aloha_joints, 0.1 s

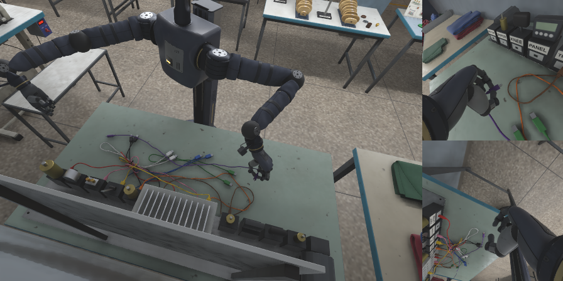R joints 85 29 -80 28 -67 98 -103, 656 -243 154, -24 91 -34, 9 -33 -94, 10, tips 18 29 107, 18 65 108, 6 43 74, -10 41 66, -22 40 59. L joints 97 125 -110 126 -142 77 -67, 256 619 74, 26 2 -97, 12 -99 1, 0, tips 19 -36 106, 18 -57 108, 6 -45 62, -10 -42 56, -22 -41 51. Torso joints 662. Base. Camera 684 677 862, -46 -34 -82, -65 76 5
[1.685, 2.179, -1.926, 2.204, -2.473, 1.340, -1.165, 0.00, 0.019, -0.036, 0.106, 0.018, -0.057, 0.108, 0.006, -0.045, 0.062, -0.010, -0.042, 0.056, -0.022, -0.041, 0.051, 1.488, 0.500, -1.395, 0.493, -1.163, 1.714, -1.798, 0.11, 0.018, 0.029, 0.107, 0.018, 0.065, 0.108, 0.006, 0.043, 0.074, -0.010, 0.041, 0.066, -0.022, 0.040, 0.059, 0.662, 0.000, 0.000, 0.000]

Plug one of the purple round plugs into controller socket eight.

[1.685, 2.174, -1.927, 2.208, -2.474, 1.345, -1.158, 0.00, 0.020, -0.054, 0.095, 0.022, -0.040, 0.096, 0.006, -0.044, 0.063, -0.011, -0.042, 0.057, -0.021, -0.041, 0.051, 1.488, 0.500, -1.395, 0.493, -1.163, 1.714, -1.798, 0.11, 0.017, 0.028, 0.106, 0.018, 0.066, 0.108, 0.006, 0.044, 0.074, -0.010, 0.041, 0.066, -0.022, 0.040, 0.059, 0.662, 0.000, 0.000, 0.000]
